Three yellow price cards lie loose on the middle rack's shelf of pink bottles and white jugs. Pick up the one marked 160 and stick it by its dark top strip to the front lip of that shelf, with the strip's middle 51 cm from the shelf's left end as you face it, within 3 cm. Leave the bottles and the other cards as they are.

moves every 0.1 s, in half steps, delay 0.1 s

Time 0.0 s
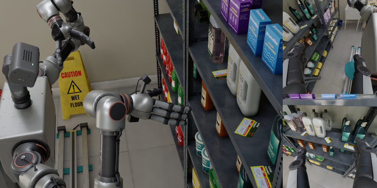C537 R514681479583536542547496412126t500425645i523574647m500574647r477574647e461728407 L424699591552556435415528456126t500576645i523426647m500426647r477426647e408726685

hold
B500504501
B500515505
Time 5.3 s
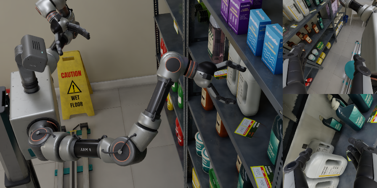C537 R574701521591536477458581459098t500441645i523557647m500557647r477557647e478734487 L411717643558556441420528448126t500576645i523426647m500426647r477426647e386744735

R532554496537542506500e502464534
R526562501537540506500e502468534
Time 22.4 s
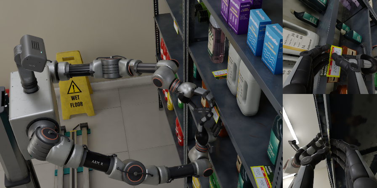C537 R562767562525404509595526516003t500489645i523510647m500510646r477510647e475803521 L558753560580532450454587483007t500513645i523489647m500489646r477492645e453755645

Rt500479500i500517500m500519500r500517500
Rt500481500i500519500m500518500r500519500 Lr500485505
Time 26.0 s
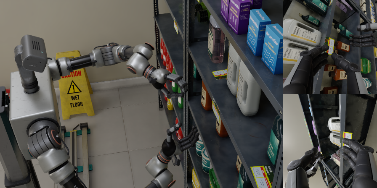C537 R533772548559420514579560513066t500457645i523541647m500540646r477541647e442826480 L531745576580533449454587483006t500513645i523489647m500489646r477488647e449754675

hold
hold
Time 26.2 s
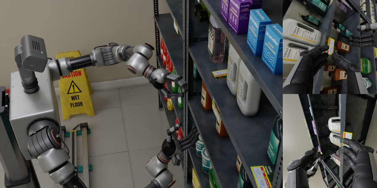C537 R533772548559420514579560513066t500457645i523541647m500540646r477541647e442826480 L531745576580533449454587483006t500513645i523489647m500489646r477488647e449754675

hold
hold
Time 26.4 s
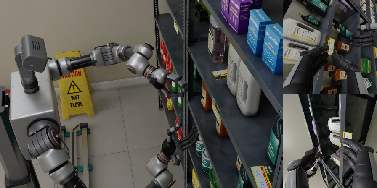C537 R533772548559420514579560513066t500457645i523541647m500540646r477541647e442826480 L531745576580533449454587483006t500513645i523489647m500489646r477488647e449754675

done
